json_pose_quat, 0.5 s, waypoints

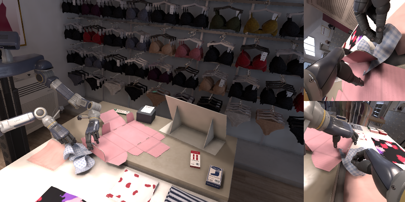R 591 -43 39, 23 36 -90, 96 -26 14, 0, tips 19 65 117, 25 68 125, 4 65 125, -10 43 56, -22 42 51. L 723 4 39, 42 -13 -90, -31 91 -28, 91, tips 15 7 124, 24 -99 126, 7 -99 125, -10 -41 66, -21 -39 59. Base. Camera 1460 -783 820, -40 82 -41, 88 46 7
{"right": {"position": [0.591, -0.043, 0.039], "rotation": [0.072, -0.767, -0.604, -0.206], "gripper": 0.000, "thumb": [0.019, 0.065, 0.117], "index": [0.025, 0.068, 0.125], "middle": [0.004, 0.065, 0.125], "ring": [-0.010, 0.043, 0.056], "little": [-0.022, 0.042, 0.051]}, "left": {"position": [0.723, 0.004, 0.039], "rotation": [0.200, -0.185, 0.956, -0.106], "gripper": 0.091, "thumb": [0.015, 0.007, 0.124], "index": [0.024, -0.099, 0.126], "middle": [0.007, -0.099, 0.125], "ring": [-0.010, -0.041, 0.066], "little": [-0.021, -0.039, 0.059]}, "base": [0.000, 0.000, 0.000]}

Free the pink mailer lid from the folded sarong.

{"right": {"rotation": [0.071, -0.767, -0.603, -0.207], "thumb": [0.018, 0.076, 0.111], "index": [0.022, 0.055, 0.121], "middle": [0.005, 0.056, 0.119], "ring": [-0.010, 0.043, 0.055], "little": [-0.021, 0.041, 0.051]}, "left": {"position": [0.718, 0.021, 0.091], "rotation": [0.208, -0.248, 0.940, -0.105], "gripper": 0.080, "thumb": [0.015, -0.002, 0.125], "index": [0.024, -0.091, 0.126], "middle": [0.007, -0.101, 0.125], "ring": [-0.010, -0.041, 0.065]}}
